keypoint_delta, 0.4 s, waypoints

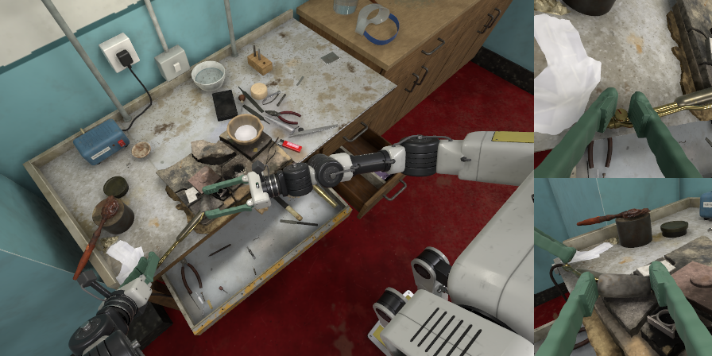R -186 749 336, -97 11 -21, -20 2 98, 58. L -336 771 181, -4 67 74, 86 -36 37, 13. Camera 808, -3 88 48, 100 4 0

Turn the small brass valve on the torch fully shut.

R500501501499499509502499489 L473512493550477504556477523
